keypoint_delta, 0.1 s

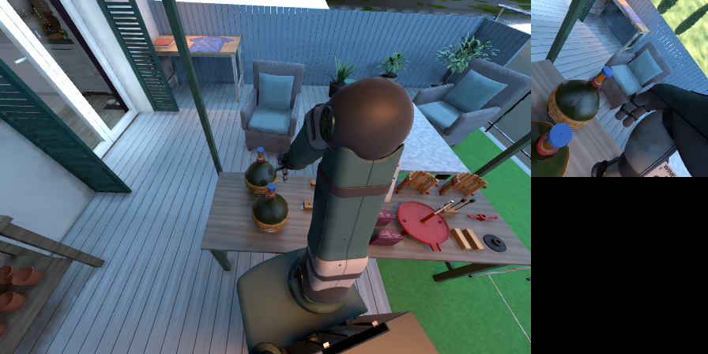R 78 629 526, 4 100 3, -14 -2 99, 66, tips 15 6 124, 22 88 125, 4 88 125. Base. Head -17 52. Camera 1804, 0 78 62, 100 0 0

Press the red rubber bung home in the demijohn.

R509499504487498492499502494t500500500i500500500 B500500500 E500500
